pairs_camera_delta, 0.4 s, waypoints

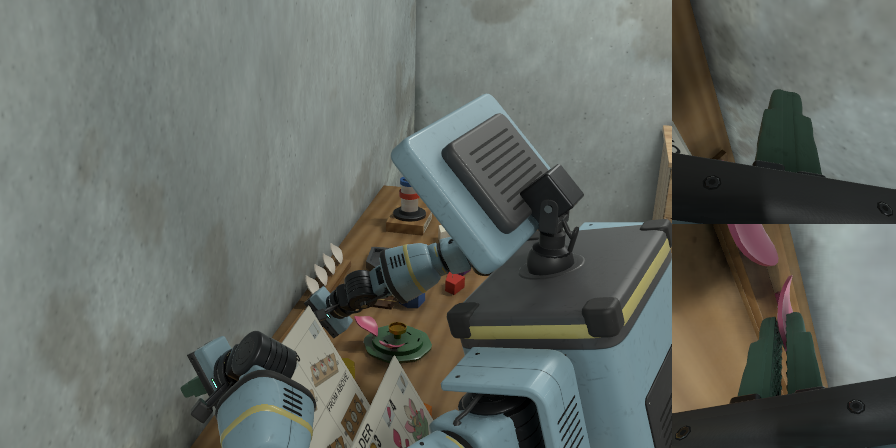R -83 261 1963, -67 52 52, -64 -77 -6, 6. L -234 265 1290, -63 33 70, -47 -88 -1, 0. Base. Camera 1096, -2 -92 -40

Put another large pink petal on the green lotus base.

R: position x=+4 y=-38 z=-16 rotation rx=-0.1 ry=-1.2 rz=-0.4 grip=-6 | L: position x=+0 y=-1 z=+0 rotation rx=+0.0 ry=+0.0 rz=+0.1 | base forward=+0 left=+0 turn_left=+0.0
